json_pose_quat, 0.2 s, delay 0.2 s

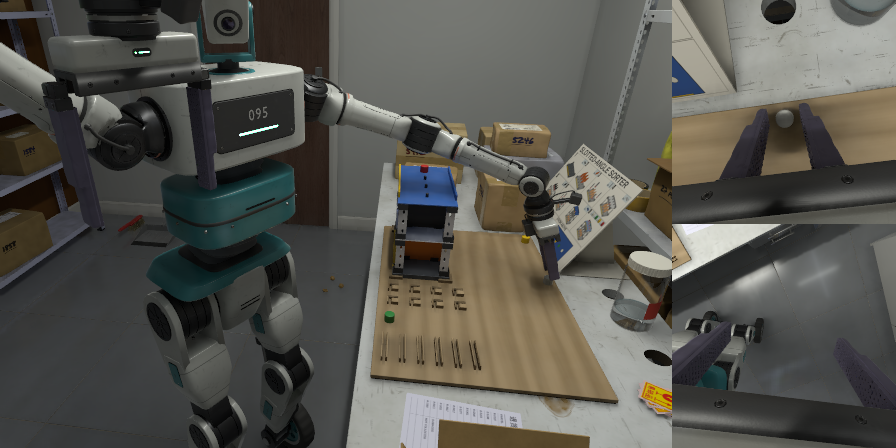R 371 -348 488, 0 0 -100, 0 -100 0, 128. L 606 576 52, 29 18 -94, 53 -85 0, 38. Base. Camera 833 -583 684, -58 69 -44, 77 64 1
{"right": {"position": [0.371, -0.348, 0.488], "rotation": [0.000, 1.000, 0.000, 0.000], "gripper": 0.128}, "left": {"position": [0.606, 0.576, 0.052], "rotation": [0.049, -0.946, -0.274, -0.168], "gripper": 0.038}, "base": [0.000, 0.000, 0.000]}

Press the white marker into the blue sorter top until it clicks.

{"left": {"position": [0.605, 0.577, 0.031], "gripper": 0.000}}
